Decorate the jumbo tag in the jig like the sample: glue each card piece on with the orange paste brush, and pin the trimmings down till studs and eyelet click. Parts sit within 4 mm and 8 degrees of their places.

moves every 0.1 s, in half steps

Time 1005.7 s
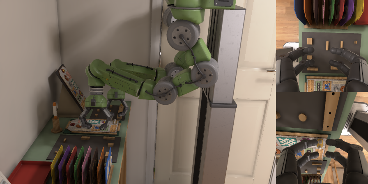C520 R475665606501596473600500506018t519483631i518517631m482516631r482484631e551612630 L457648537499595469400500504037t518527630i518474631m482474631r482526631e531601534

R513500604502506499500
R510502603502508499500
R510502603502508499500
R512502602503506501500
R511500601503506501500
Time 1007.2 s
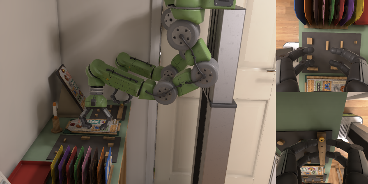C520 R480668650499596473600500496019t519483631i518517631m482517631r482483631e547613629 L457648537499595469400500504037t518527630i518474631m482474631r482526631e531601534

hold
hold
R501506497e503490498
R501510497t500503500i500497500m500497500r500503500
R502510499t500506500i500495500m500495500r500505500
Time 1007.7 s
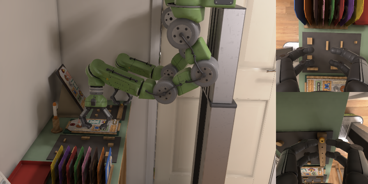C520 R480670650499596473600500496016t519484631i518516631m482516631r482485631e547612629 L457648537499595469400500504037t518527630i518474631m482474631r482526631e531600534

R502506499m500495500r500505500
Rt500504500i500495500m500495500r500505500
Rt500498500i500499500m500495500r500505500
Rm500495500r500505500
Rm500495500r500505500
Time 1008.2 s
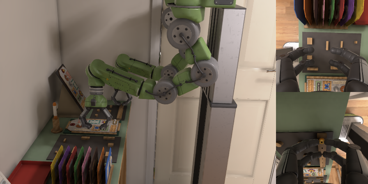C520 R480670650499596473600500496011t519486631i518513631m482509631r482492631e547612629 L457648537499595469400500504037t518527630i518474631m482474631r482526631e531600534

Rt500501499i500498499m500499499r500501499
Rt500504498i500495497m500497497r500503497
Rt500505498i500494497m500496497r500504497
Ri500494497
Rt500505498i500493497m500495498r500505498
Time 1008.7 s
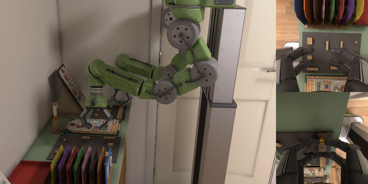C520 R480670650499596473600500496009t519487630i518513630m482506630r482494629e547612629 L457648537499595469400500504037t518527630i518474631m482474631r482526631e531600534

hold
R502496499
R502474499i500492496
R500448496
R494436485500502500500
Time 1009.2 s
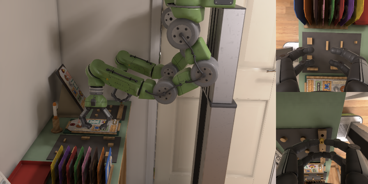C520 R479663650499596474600500496009t519488631i518513631m482506630r482494630e548610629 L457648537499595469400500504037t518527630i518474631m482474631r482526631e531600534

R483440471500508500500
R465454449500520500500
R451468429500530500500
R444484417500536500500
R439492413498538501500
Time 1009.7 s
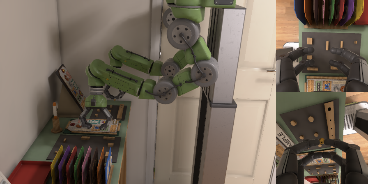C520 R468655634493597476596500474009t519487631i518512631m482506630r482494630e546606630 L457648537499595469400500504037t518527630i518474631m482474631r482526631e531600534

R433498412498538501500
R427500413498536501500
R423502418498534501500
R419500423499530503500
R414500426499528503500
